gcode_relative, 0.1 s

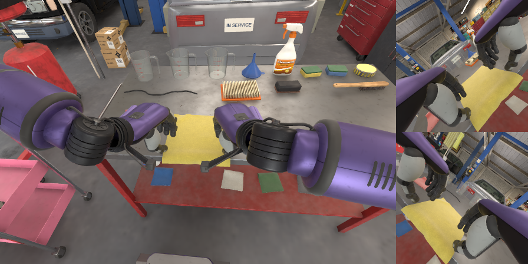R 622 -211 951, 25 6 -97, 93 25 26, 43, tips 27 49 217, 37 117 219, 7 119 219, -22 115 213, -48 119 191. L 621 9 951, 25 -7 -97, -93 25 -26, 40, tips 27 -50 217, 37 -116 219, 7 -116 219, -22 -117 213, -48 -120 191. Camera 177 -187 1506, 66 10 -75, 9 -99 -6

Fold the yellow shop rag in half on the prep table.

T1 G91 G1 X-11.7 Y-1.0 Z1.2 A1.0 B-3.9 C0.1 S41.8
T1 M100 (thumb) -0.1 4.5 0.0
T1 M100 (index) 0.0 -1.4 0.2
T2 G91 G1 X-11.3 Y0.6 Z2.1 A-0.9 B-3.6 C0.6 S43.3
